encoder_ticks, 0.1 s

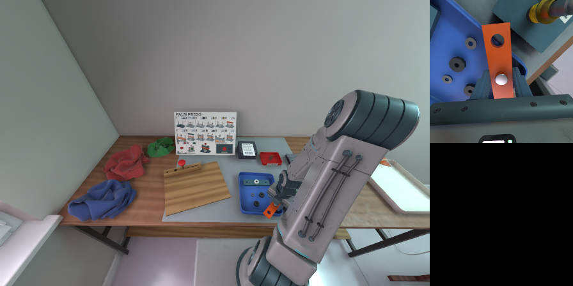R joints 37 27 10 142 -23 11 -138, 331 -149 847, 0 0 -100, -75 -66 0, 36. Torso joints 535. Base. Head 0 42. Camera 7 150 1554, 74 0 -67, 0 -100 0
2475,2358,2156,3667,1786,2178,479,36,535,0,0,2048,2050,2526

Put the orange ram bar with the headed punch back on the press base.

2483,2349,2167,3667,1790,2189,475,26,535,0,0,2048,2050,2526
